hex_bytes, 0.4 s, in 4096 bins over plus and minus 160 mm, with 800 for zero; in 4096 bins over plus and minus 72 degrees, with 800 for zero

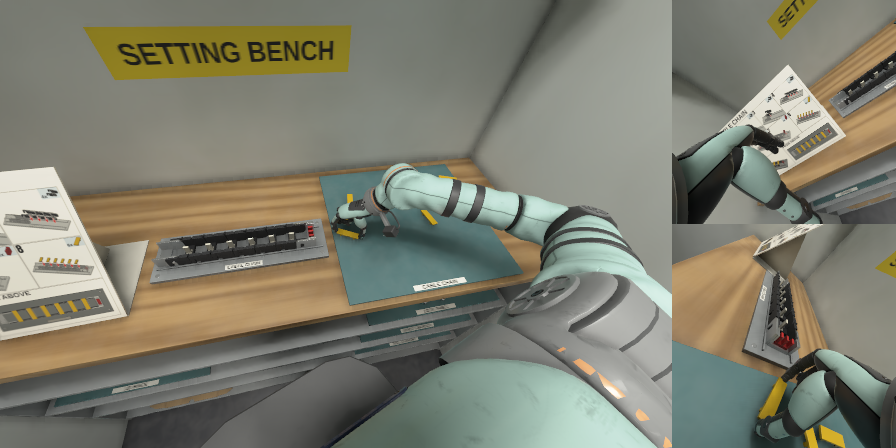R 51 512 382, 0 100 0, -95 0 31, 35, tips 13 5 105, 13 69 105, 6 37 59. L -436 276 7, 0 100 -1, 49 -1 -87, 81, tips 13 10 103, 18 -89 104, 3 -90 105. Base. Head -29 47. Camera 540, 3 78 62, 100 -4 0

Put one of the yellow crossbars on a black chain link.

8AC88546F8007FC82BBF98008008008008008008008007EC8048027FE800800800000800800800800800800800800800800800800800800
